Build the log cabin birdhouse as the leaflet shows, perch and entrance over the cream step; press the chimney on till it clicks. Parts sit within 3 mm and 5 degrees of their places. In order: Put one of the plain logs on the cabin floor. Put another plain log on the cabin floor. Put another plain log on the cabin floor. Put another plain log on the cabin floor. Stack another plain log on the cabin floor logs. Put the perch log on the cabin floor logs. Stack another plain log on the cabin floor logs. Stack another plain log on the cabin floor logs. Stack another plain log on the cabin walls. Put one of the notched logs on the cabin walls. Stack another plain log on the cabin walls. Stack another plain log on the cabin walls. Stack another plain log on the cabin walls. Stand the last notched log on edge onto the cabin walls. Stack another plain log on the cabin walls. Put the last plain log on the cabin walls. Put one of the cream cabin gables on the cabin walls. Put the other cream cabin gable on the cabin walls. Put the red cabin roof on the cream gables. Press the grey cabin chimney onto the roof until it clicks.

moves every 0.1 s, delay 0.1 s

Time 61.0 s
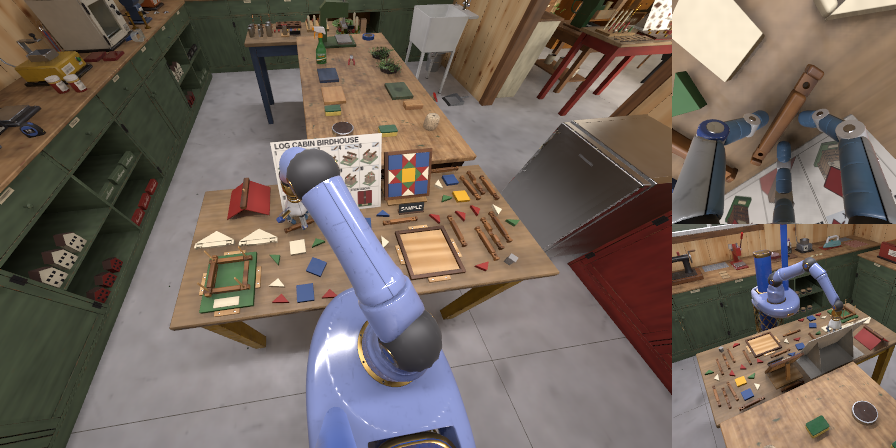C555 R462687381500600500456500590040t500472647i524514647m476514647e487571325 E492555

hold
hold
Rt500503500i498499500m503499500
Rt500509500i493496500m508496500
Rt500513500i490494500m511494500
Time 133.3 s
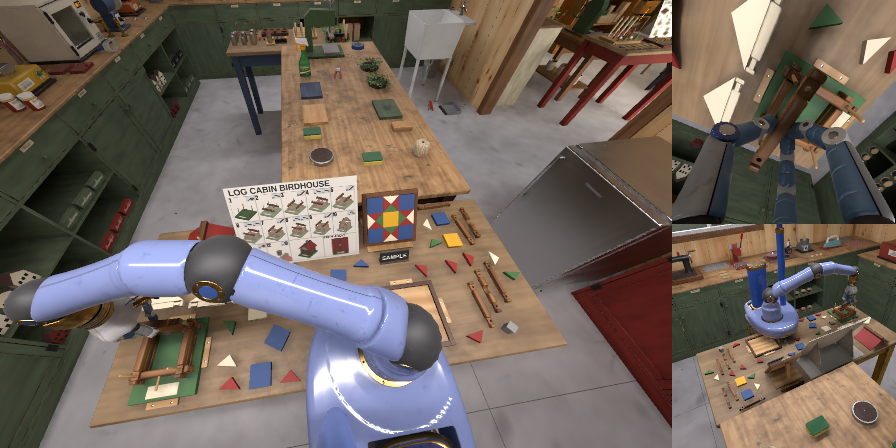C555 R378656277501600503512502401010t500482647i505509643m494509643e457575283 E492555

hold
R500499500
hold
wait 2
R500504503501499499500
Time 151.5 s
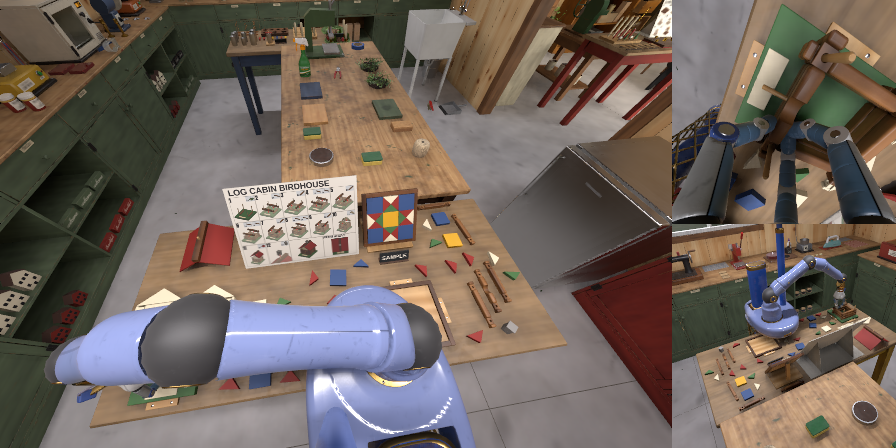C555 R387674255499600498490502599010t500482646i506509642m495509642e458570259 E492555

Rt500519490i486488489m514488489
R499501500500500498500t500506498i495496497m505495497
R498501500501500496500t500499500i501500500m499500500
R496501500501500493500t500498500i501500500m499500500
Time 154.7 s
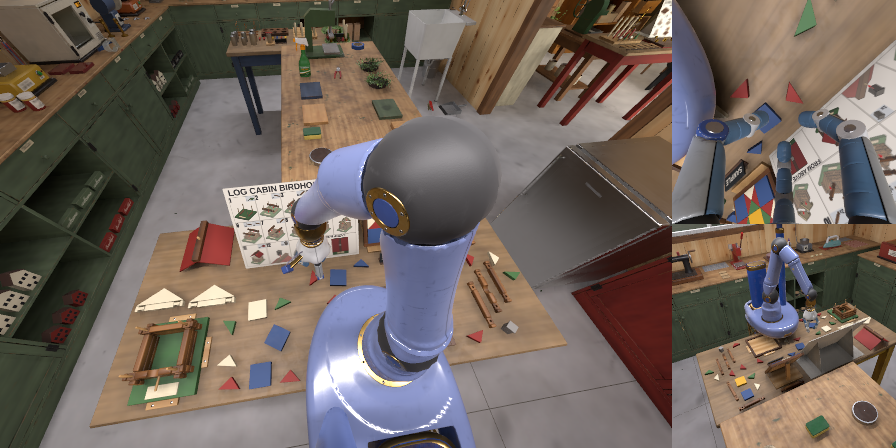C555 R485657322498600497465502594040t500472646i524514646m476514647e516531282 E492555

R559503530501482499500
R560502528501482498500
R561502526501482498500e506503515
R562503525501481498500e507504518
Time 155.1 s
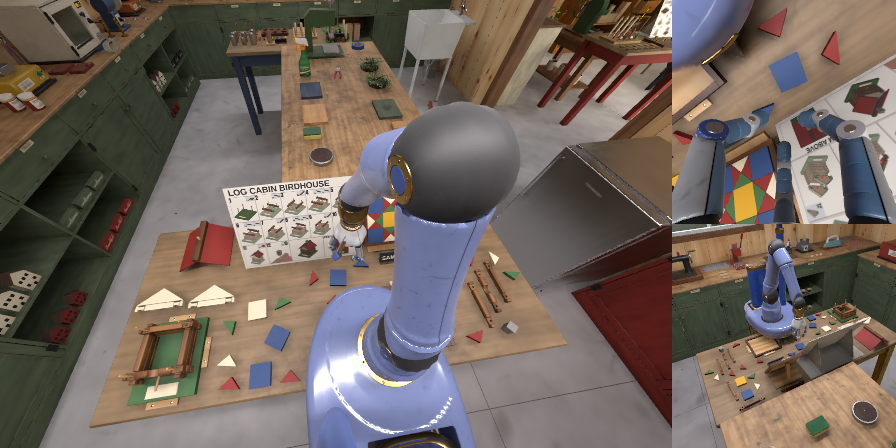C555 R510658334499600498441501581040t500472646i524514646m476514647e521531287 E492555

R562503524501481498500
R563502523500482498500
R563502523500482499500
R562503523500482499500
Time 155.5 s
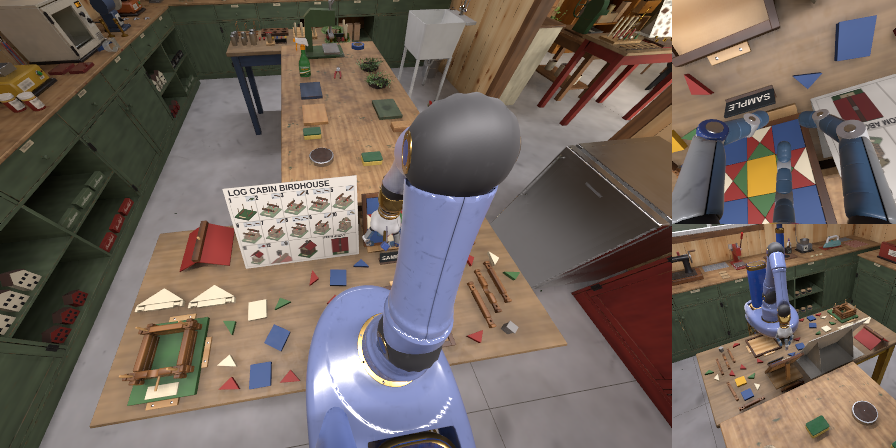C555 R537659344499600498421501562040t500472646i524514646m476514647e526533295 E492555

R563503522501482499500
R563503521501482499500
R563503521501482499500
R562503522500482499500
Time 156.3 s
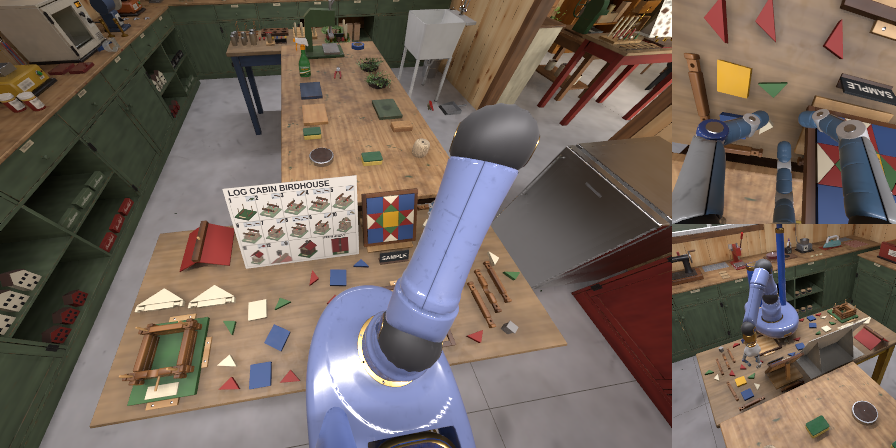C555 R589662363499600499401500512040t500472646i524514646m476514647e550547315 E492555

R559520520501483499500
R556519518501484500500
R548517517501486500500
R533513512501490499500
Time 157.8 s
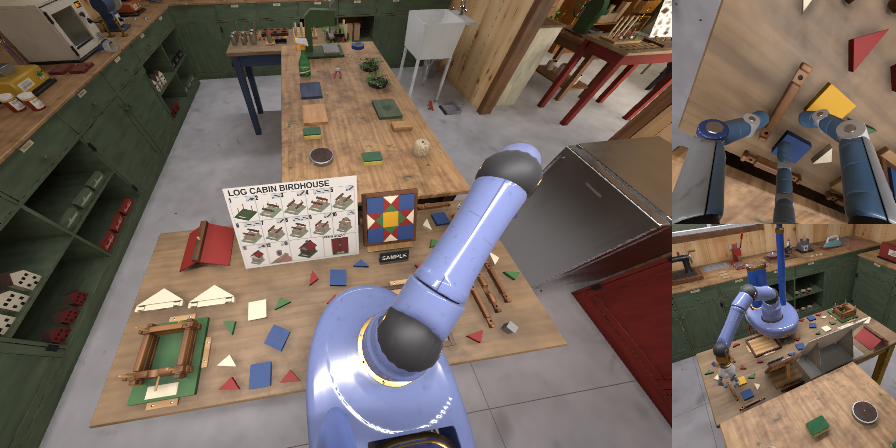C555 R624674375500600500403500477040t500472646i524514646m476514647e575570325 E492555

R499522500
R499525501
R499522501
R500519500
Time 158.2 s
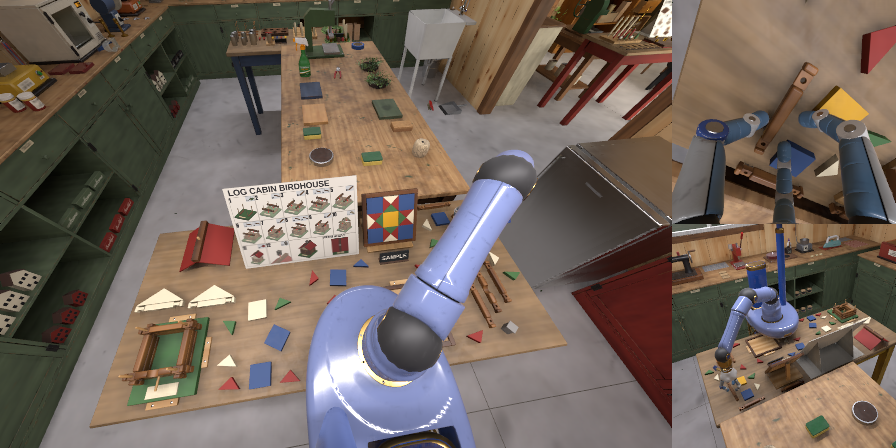C555 R624683375500600500403499477040t500472646i524514646m476514647e576574326 E492555

R500515500
R500508499
R500502500
hold
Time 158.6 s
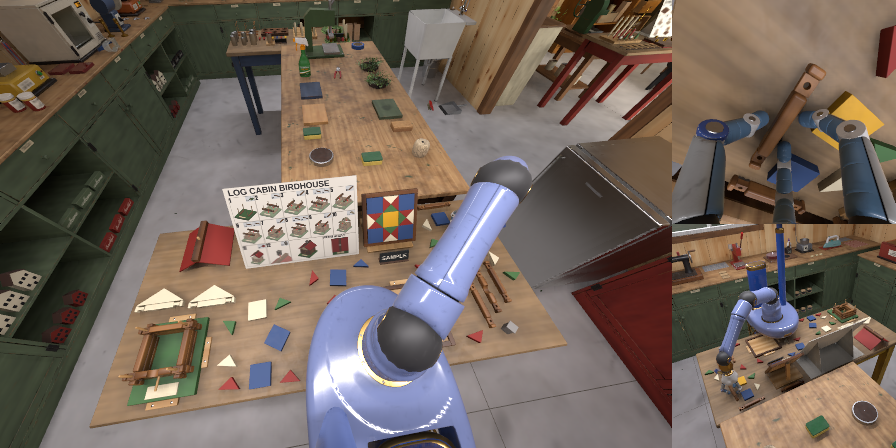C555 R624688375500600500403500477040t500472646i524514646m476514647e577578328 E492555

R500500500
Rt500503500i499499501m502498500
Rt500508500i494496501m507495500
Rt500512500i490494500m511494500
Rt500504499i496498498m504498498
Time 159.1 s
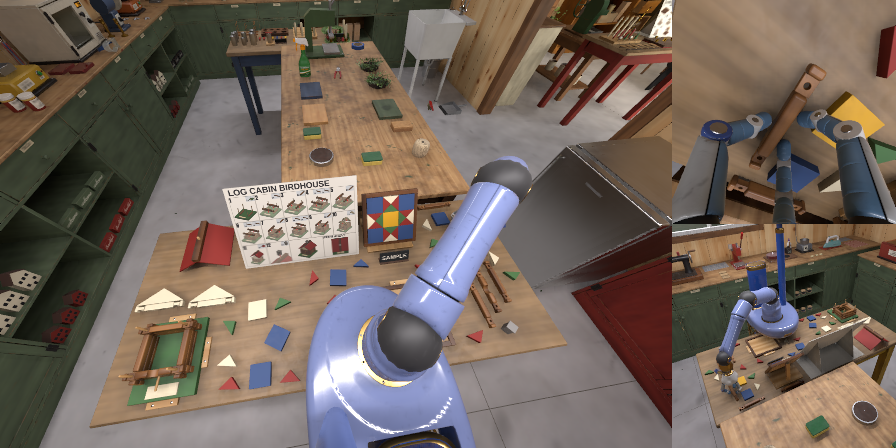C555 R624688375500600500403500477031t500477647i521512647m480511647e577578328 E492555

Rt500512494i484491491m516491491
Rt500522487i473484481m527484481
R500498500t500529482i469480475m531480475
R500489500i477482480m523482479
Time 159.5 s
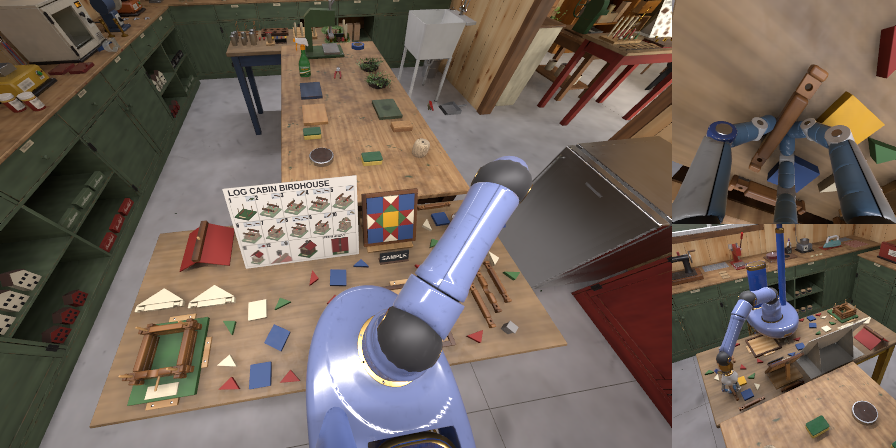C555 R624688375500600500403500477010t500482645i506508641m495508641e577578328 E492555

R500480500i477482480m523482479e493488498
R500477499i477482479
R499480500
R500488500
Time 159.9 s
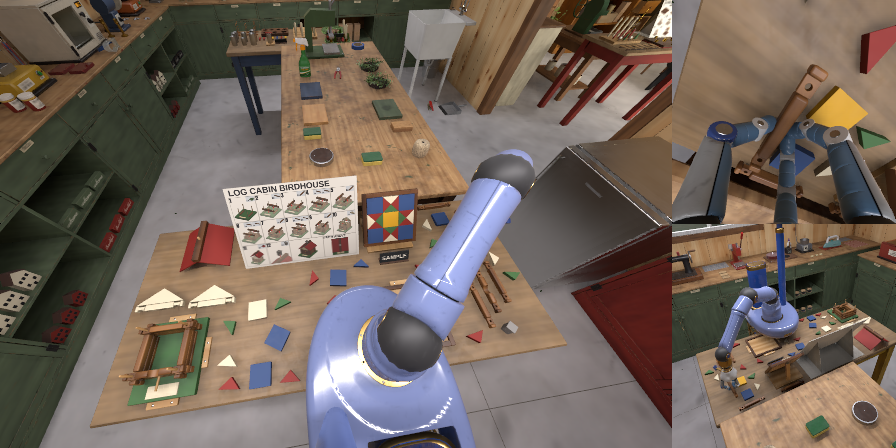C555 R624680375500600500403500477009t500482645i506508641m495508642e575574327 E492555

hold
hold
hold
B498502500
B493506500
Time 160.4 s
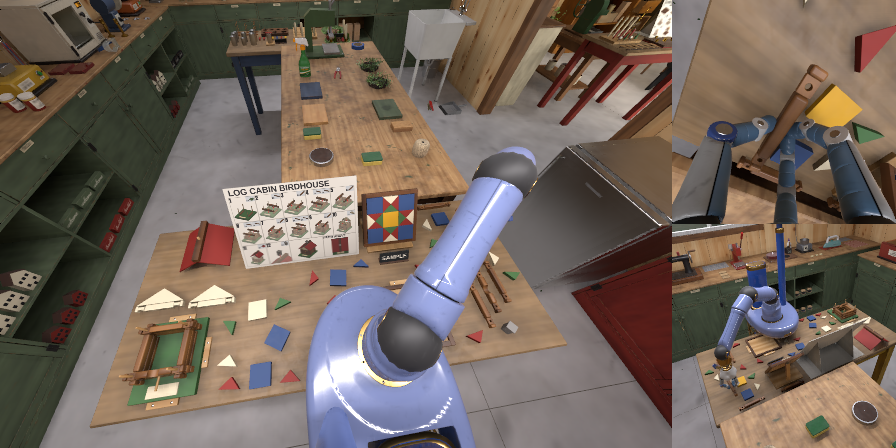C555 R624678375500600500403500477009t500482645i506508641m495508642e575573326 E492555

B486512500
B479518501
B473523501
B468527500
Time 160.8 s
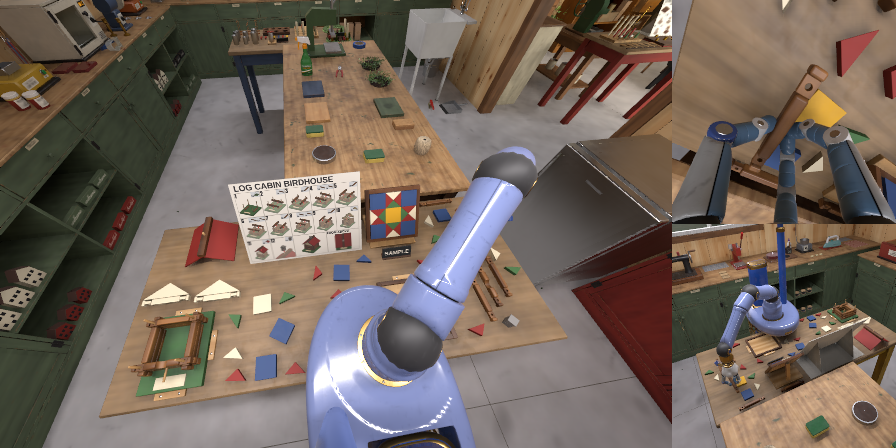C555 R624678375500600500403500477009t500482645i506508641m495508642e575573326 E492555

B464531500
B461533501
B461533501
B462532501
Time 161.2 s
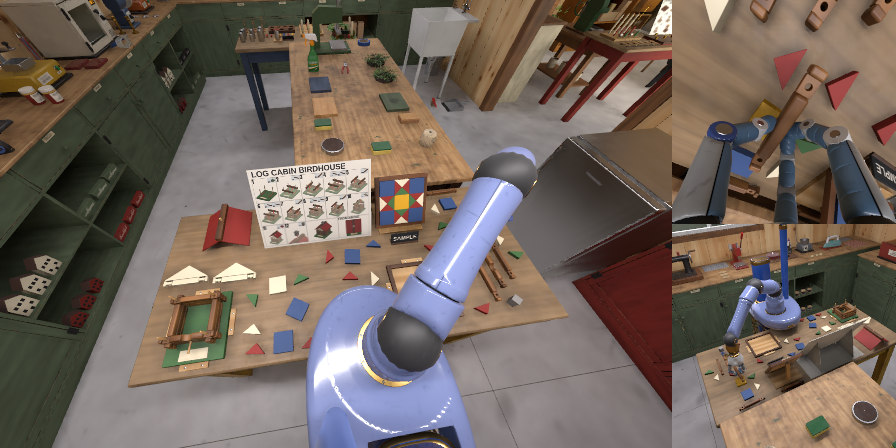C555 R624678375500600500403500477009t500482645i506508641m495508642e575573326 E492555

B465530501
B468527501
B474522500
B480517500
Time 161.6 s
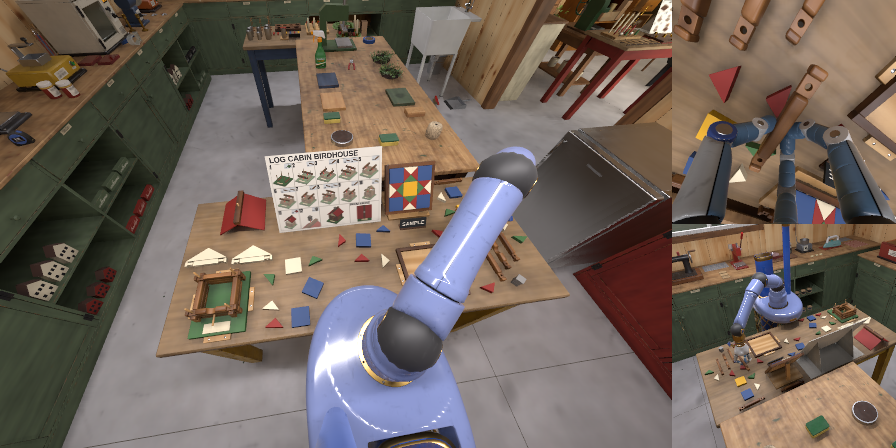C555 R624678375500600500403500477009t500482645i506508641m495508642e575573327 E492555

B487511500
hold
hold
hold
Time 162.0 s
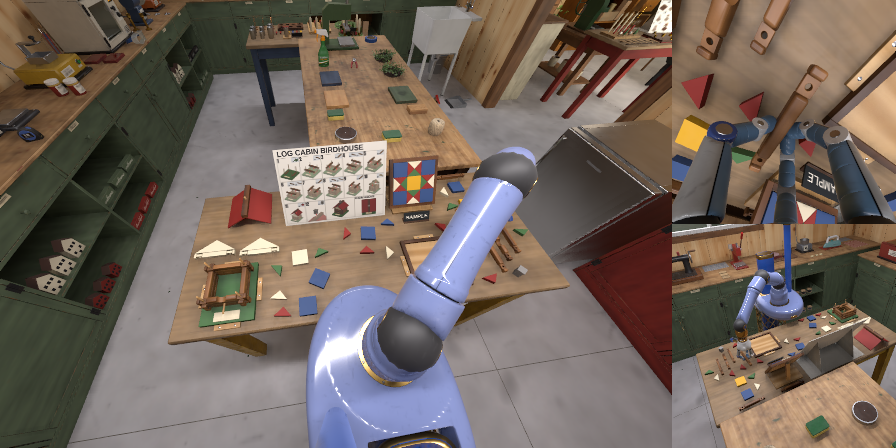C555 R624678375500600500403500477009t500482645i506508641m495508642e575573327 E492555

hold
hold
hold
R484496498
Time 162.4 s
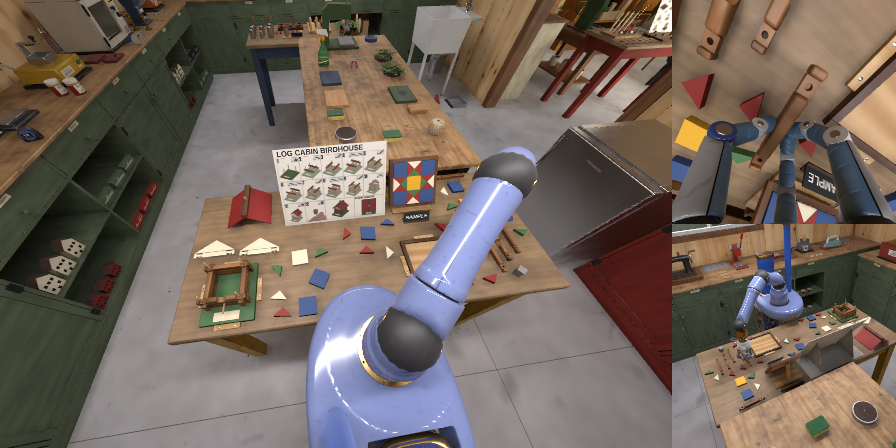C555 R624678375500600500403500477009t500482645i506508641m495508642e575573326 E492555

R466492495
R451489493
R443488493500501500500
R439490492
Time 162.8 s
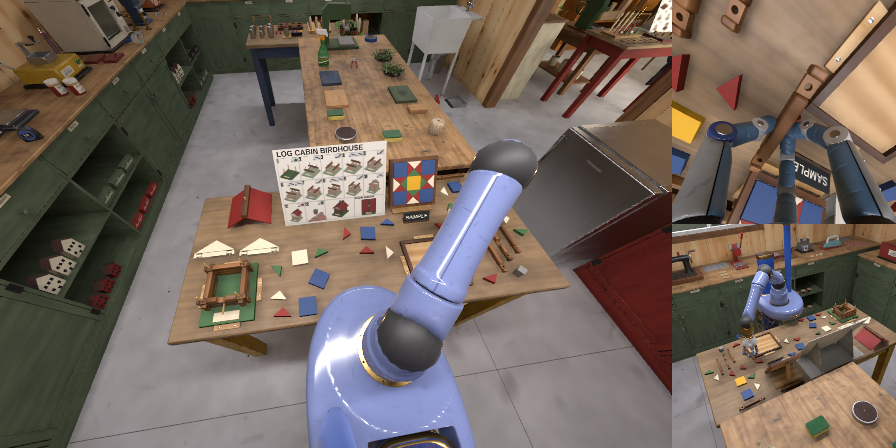C555 R611675373500600500403500477009t500482645i506508641m495508642e567564325 E492555

R438492491
R438493491499501501500e464477493
R437493491e463480492
R437493490499501500500
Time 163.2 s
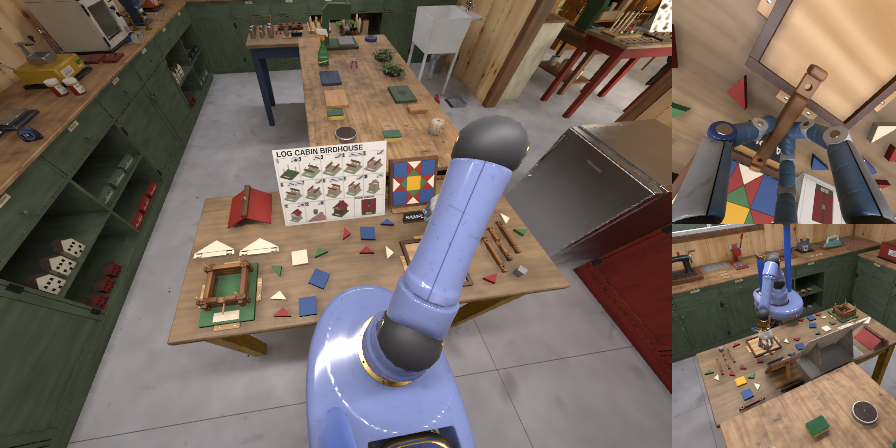C555 R585672369501600501402501479009t500482645i506508641m495508642e552552321 E492555

R438493489
R437493488
R438493487500501501500
R438493486
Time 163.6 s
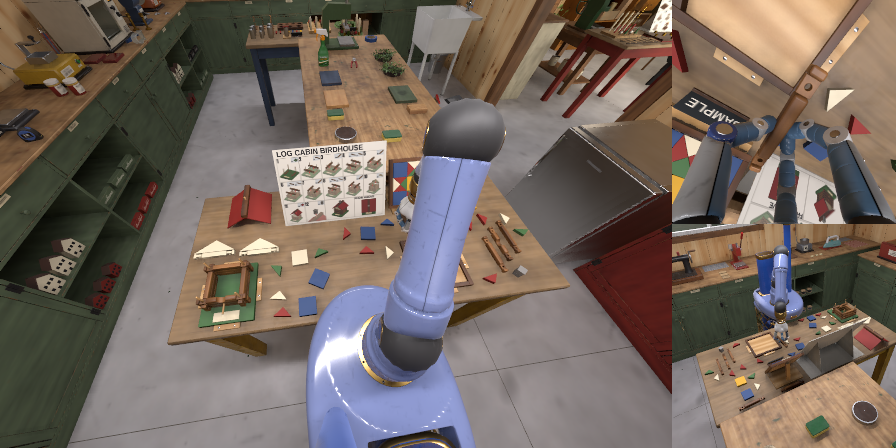C555 R557669364501600500402501480009t500482645i506508641m495508642e537544315 E492555

R439493485
R439493483499501500500
R440493482
R440493482
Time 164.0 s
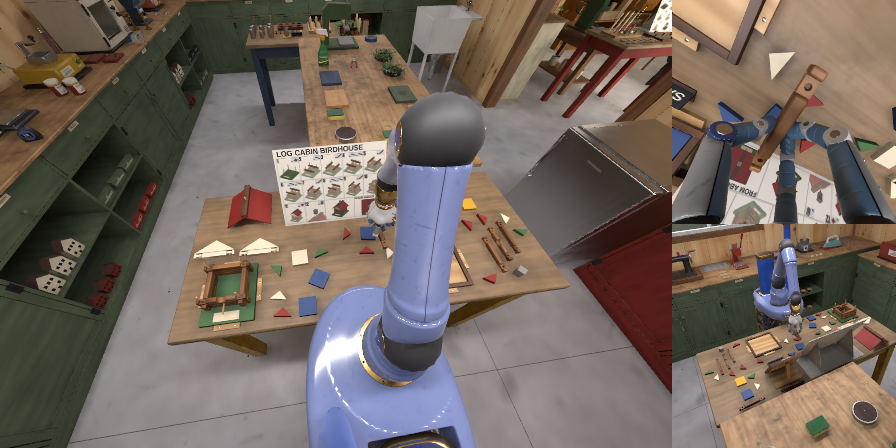C555 R531666357502600501402502481009t500482645i506508641m495508642e525539307 E492555

R440493481e476495483
R440493481500501501500
R440493481
R440493481
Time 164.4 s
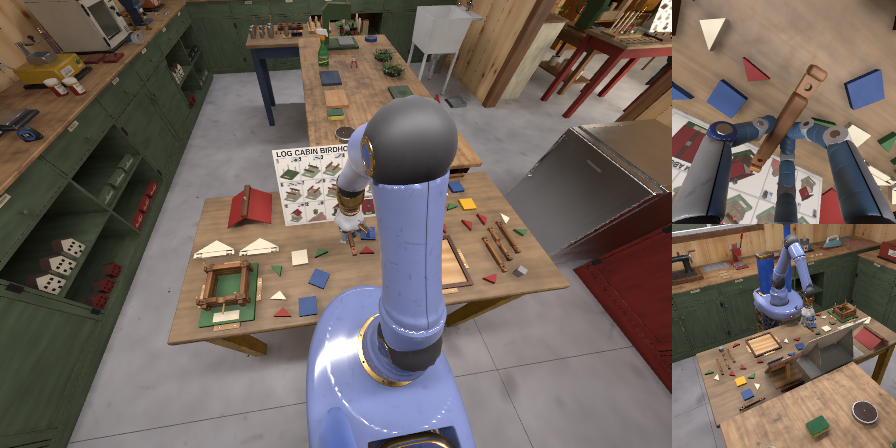C555 R505663349502600501402502482009t500482645i506508641m495508642e515536299 E492555

R440493480499501501500
R441493480
R440493481
R440493481
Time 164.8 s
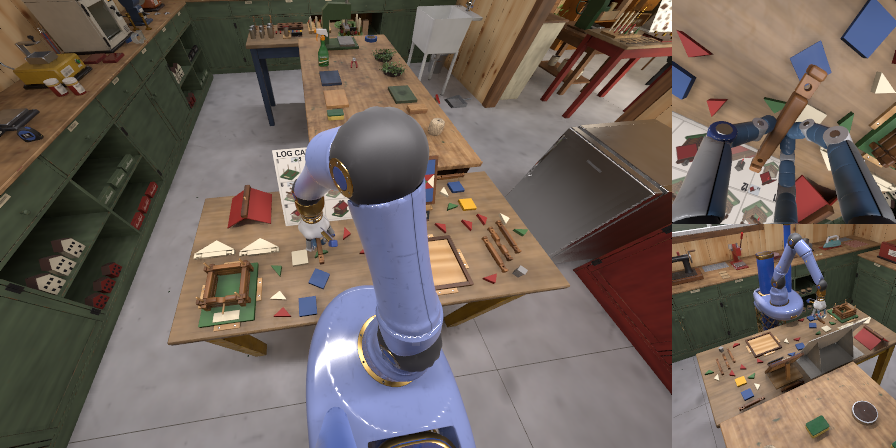C555 R479660341502600500401502483009t500482645i506508641m495508642e507536294 E492555

R440494480500501500500
R441493480e473509492
R441493481e473511492
R441493481500501501500e473513494
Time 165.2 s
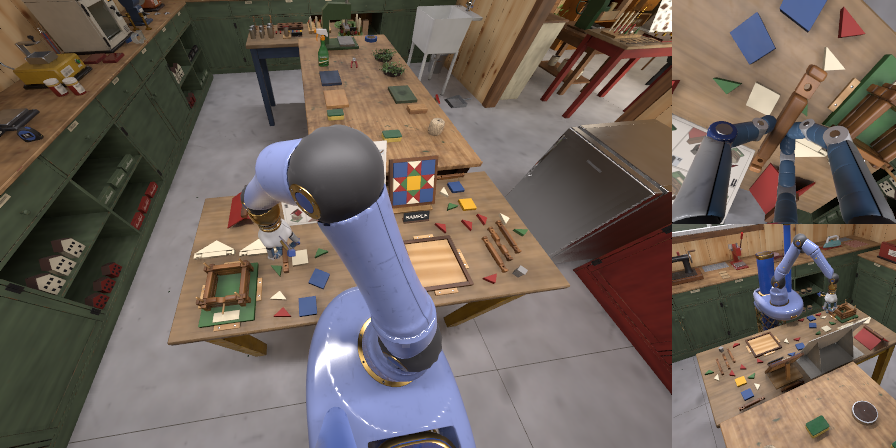C555 R453657332503600501401503484009t500482645i506508641m495508642e496540291 E492555

R440494480e472515495
R440496480e470517496
R441498481500501501500e469521496
R441500481
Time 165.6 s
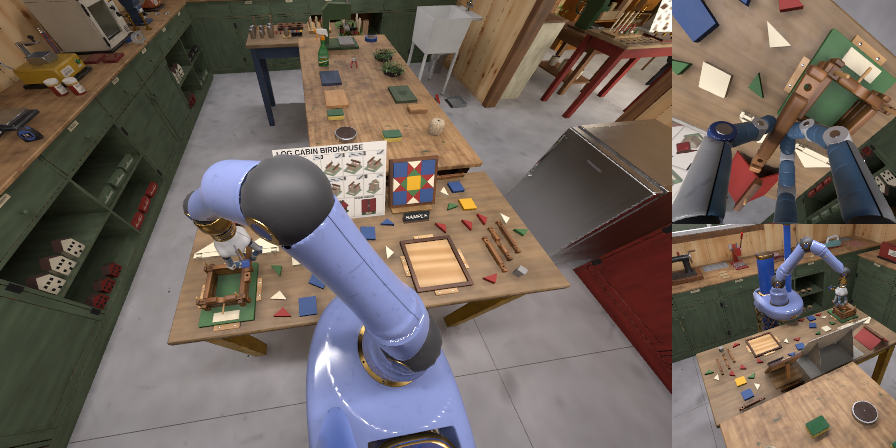C555 R427654324503600501401503485009t500482645i506508641m495508642e483546289 E492555

R441502481
R445504482500501501500
R451506484
R466505489
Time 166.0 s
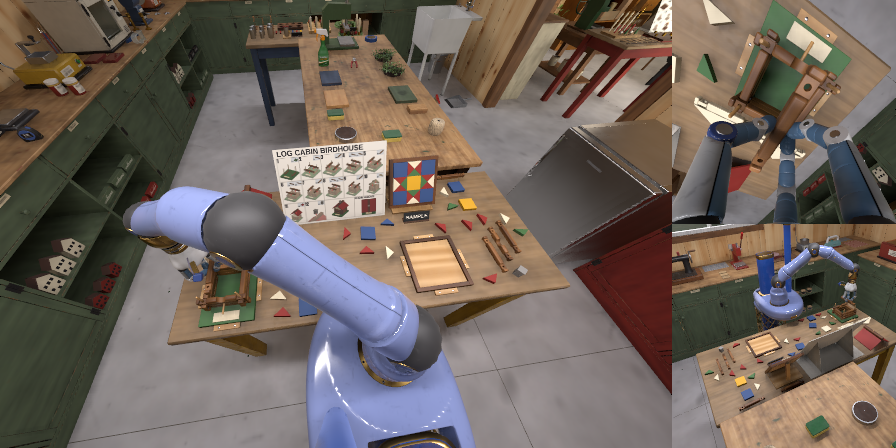C555 R401655315504600500401504487009t500482645i506508641m495508642e468559287 E492555

R481503494
R493501499
R497500500
hold
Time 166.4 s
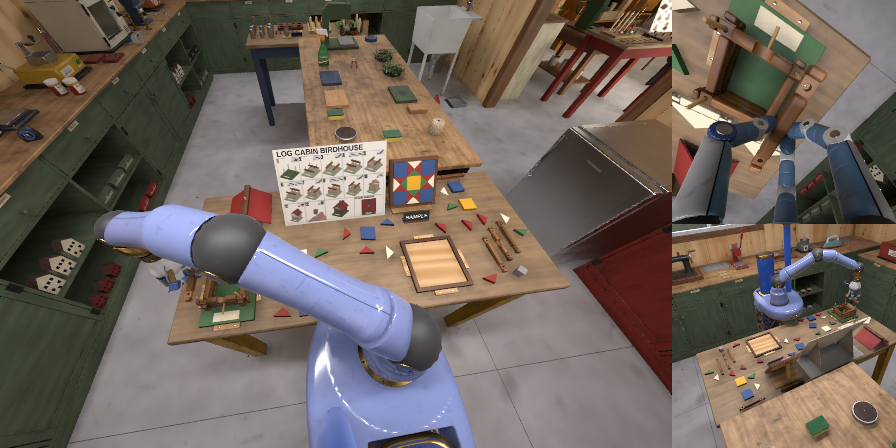C555 R391657312503600500401503487009t500482645i506508641m495508642e462567287 E492555

hold
hold
hold
hold
R503505500500501500500
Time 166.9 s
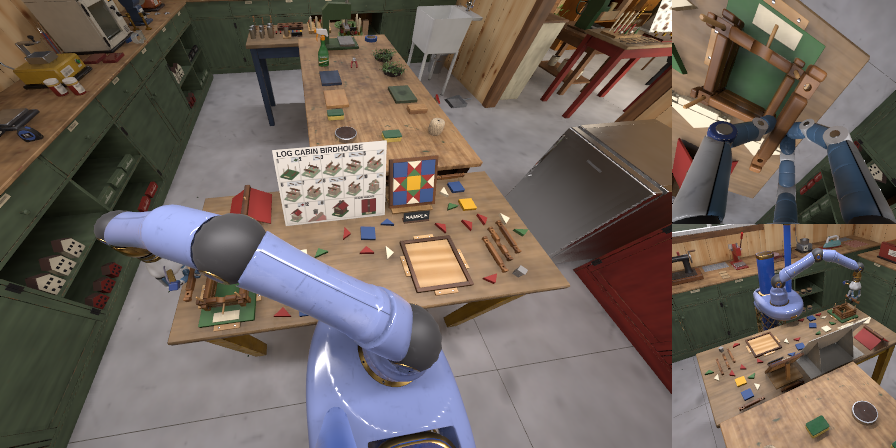C555 R391657312502600500401503487009t500482645i506508641m495508642e462567287 E492555

R505509501
R505510501500501500500
R505510500500501500500
R503510500
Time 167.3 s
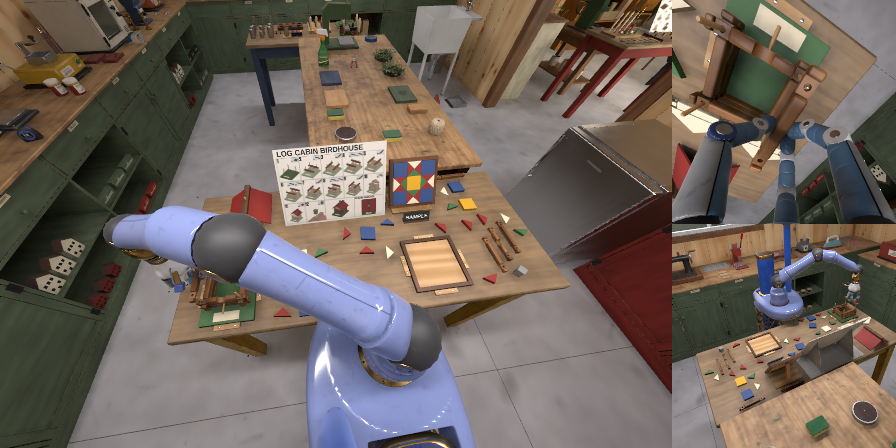C555 R393660312503600500401503489009t500482645i506508641m495508642e462567287 E492555

R501509500
R500508500
R500507500
R501504500
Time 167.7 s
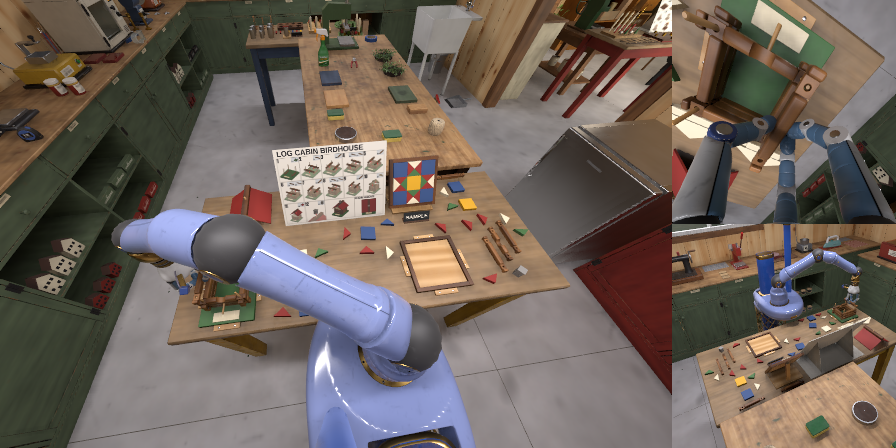C555 R393664312503600500401503489009t500482645i506508641m495508642e462568287 E492555

hold
R500500500
hold
R500501500
R500509500
R500517500
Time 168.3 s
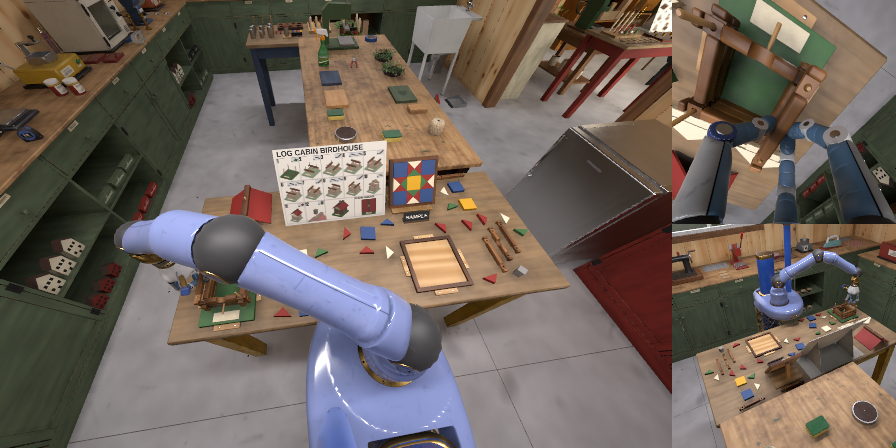C555 R393665312503600500401503489009t500482645i506508641m495508642e461569287 E492555

R500518500
R501513500
R501506500
hold
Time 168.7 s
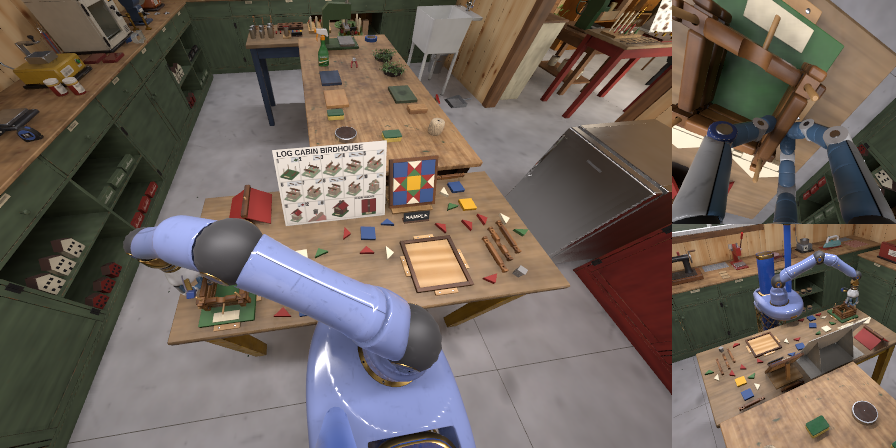C555 R393672312503600500401503489009t500482645i506508641m495508642e460572288 E492555

R500502500
hold
Rt500522488i482486485m518486484
Rt500508497i493495496m507495496
R500501500t500499500i501500500m499500500
Rt500499500i501501500m499501500
Rt500499500i501501500m499501500
Rt500498500i501501500m499501500
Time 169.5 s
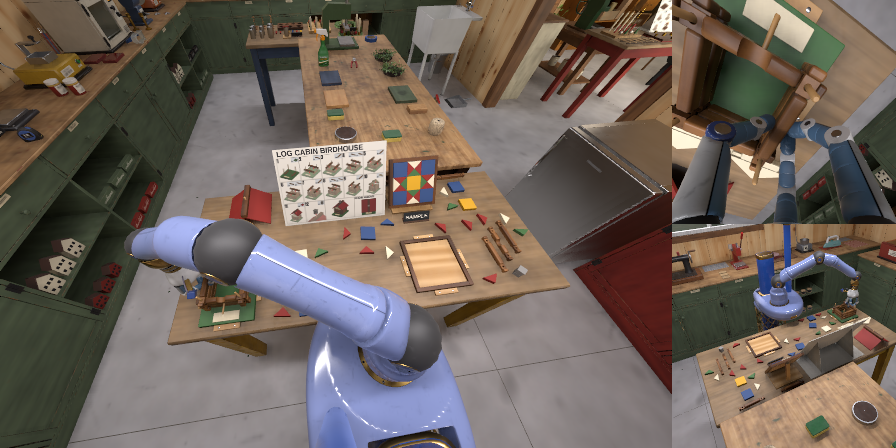C555 R393672312503600501401503489013t500480645i507509642m494509642e459572288 E492555

Rt500494500i507503501m493503501
Rt500491501i512504503m488504503
Rt500494500i513503503m487503503
Rt500498501i510502503m490502503
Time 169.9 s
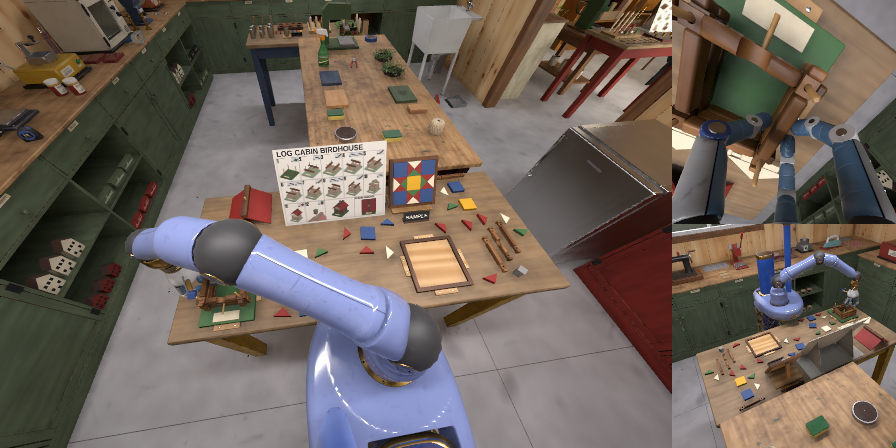C555 R393673312503600500401503489021t500475646i511511643m490511643e459572288 E492555

Rm493501502
Ri503501501
R499499500
hold
